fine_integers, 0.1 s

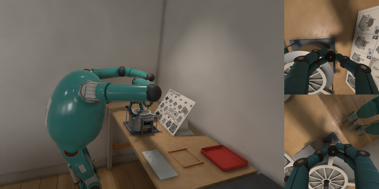R 335 -132 157, 0 0 -100, -83 55 0, 17, tips 0 -16 145, 12 17 146, -12 19 146. L 522 52 157, 1 0 -100, 99 -11 1, 17, tips 0 17 144, 12 -17 146, -12 -17 146. Base. Camera -112 -1209 615, 40 88 -25, 92 -39 8
33460,-13151,15725,-14838,27657,-17,1711,0,-1618,14505,1152,1748,14618,-1152,1856,14642,52168,5160,15686,23316,20917,44,1698,0,1719,14445,1151,-1669,14633,-1151,-1710,14610,0,0,0

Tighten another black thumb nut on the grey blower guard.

33460,-13153,15725,-7441,30495,-28,211,0,978,13207,1152,-335,13722,-1152,-329,13746,52161,5020,15686,27742,14530,142,203,0,-681,13218,1152,422,13714,-1152,362,13755,1,2,0
